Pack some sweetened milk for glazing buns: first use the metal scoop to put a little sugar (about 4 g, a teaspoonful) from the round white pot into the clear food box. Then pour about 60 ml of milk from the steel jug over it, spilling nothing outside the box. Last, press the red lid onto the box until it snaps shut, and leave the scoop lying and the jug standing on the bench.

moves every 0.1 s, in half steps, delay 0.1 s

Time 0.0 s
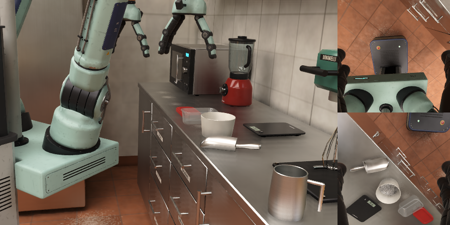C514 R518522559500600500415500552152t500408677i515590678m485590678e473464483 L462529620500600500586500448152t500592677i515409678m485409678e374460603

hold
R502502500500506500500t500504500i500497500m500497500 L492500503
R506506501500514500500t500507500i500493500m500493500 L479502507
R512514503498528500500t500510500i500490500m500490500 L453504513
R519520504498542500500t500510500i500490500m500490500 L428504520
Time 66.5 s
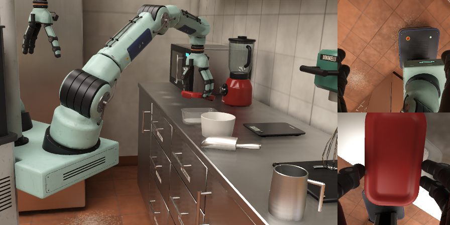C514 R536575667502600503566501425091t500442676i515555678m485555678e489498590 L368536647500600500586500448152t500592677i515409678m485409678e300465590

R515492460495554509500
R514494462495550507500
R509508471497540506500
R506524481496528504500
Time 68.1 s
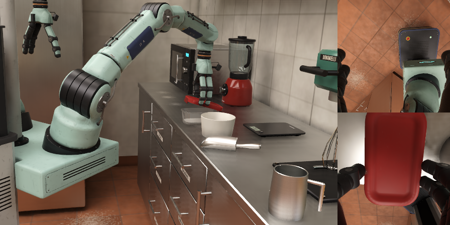C514 R540582658498600499524500403091t500442676i515555678m485555678e490496587 L368536647500600500586500448152t500592677i515409678m485409678e300465590

R489508495
R485502496
R483498496
R485500496
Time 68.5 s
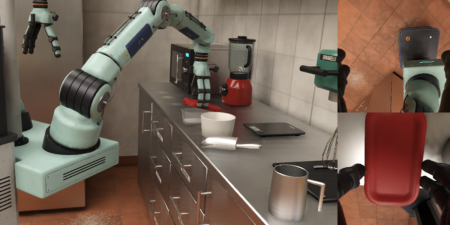C514 R537584657499600500524500403091t500442676i515555678m485555678e488493586 L368536647500600500586500448152t500592677i515409678m485409678e300465590

R488504497500500496500
R488508497501500492500
R490510497503500488500
R492510497504500485500
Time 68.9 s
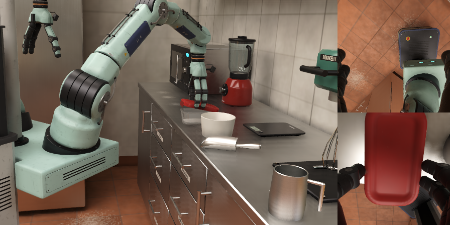C514 R534585656503600500524500403091t500442676i515555678m485555678e485489585 L368536647500600500586500448152t500592677i515409678m485409678e300465590

R494514499504500483500
R494514499502502484500
R494512499502500484500
R494512499504500483500
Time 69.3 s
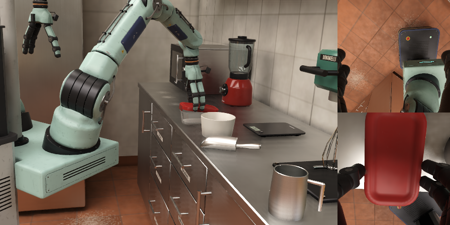C514 R533588656515599503523499403091t500442676i515555678m485555678e479485584 L368536647500600500586500448152t500592677i515409678m485409678e300465590

R496514498504500485500
R494514499503500490500
R496516498
R500516500500500498500
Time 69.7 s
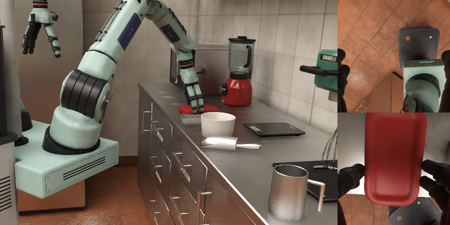C514 R533591656524597506523500403091t500442676i515555678m485555678e475483584 L368536647500600500586500448152t500592677i515409678m485409678e300465590

R500518500
R500520500
R500520500
R500522498t500526498m500479499
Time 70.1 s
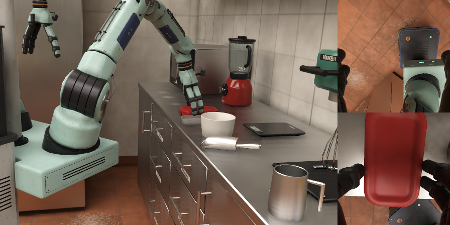C514 R533592656525597506523500403091t500442676i515555678m485555678e475484585 L368536647500600500586500448152t500592677i515409678m485409678e300465590

hold
hold
R500518500
R500514500
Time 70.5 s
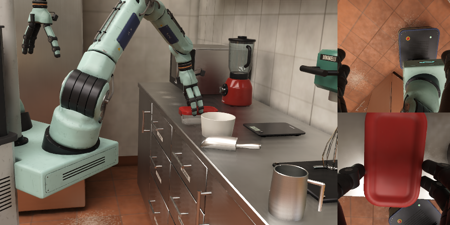C514 R533592656525597506523500403091t500442676i515555678m485555678e475484585 L368536647500600500586500448152t500592677i515409678m485409678e300465590

R500508498
R500500498
R500492500
R500486500
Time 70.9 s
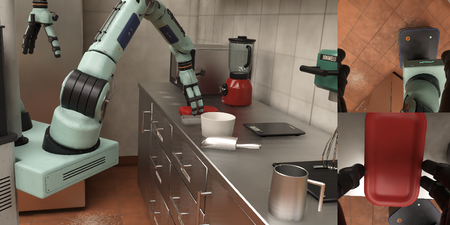C514 R533592656524597505523499403091t500442676i515555678m485555678e475483585 L368536647500600500586500448152t500592677i515409678m485409678e300465590

R500486500
R498490500i500482499m500477498
R500496500
Rt500524497i500490500m500474497
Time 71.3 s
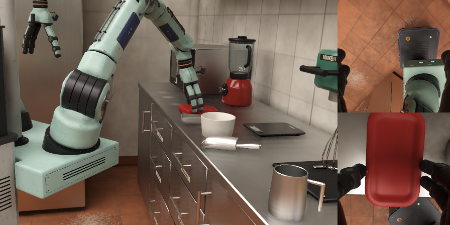C514 R532589656524597505523500403087t500444677i515549677m485557679e474483584 L368536647500600500586500448152t500592677i515409678m485409678e300465590

hold
hold
hold
R500504500
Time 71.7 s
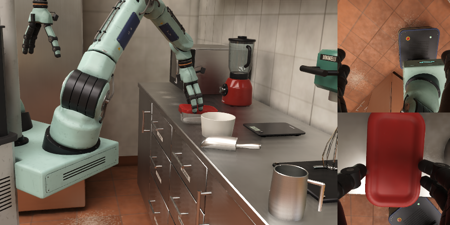C514 R533589656524597505523500403087t500444676i515549678m485558679e474483584 L368536647500600500586500448152t500592677i515409678m485409678e300465590

R500508500
R500512500
R500514498
hold
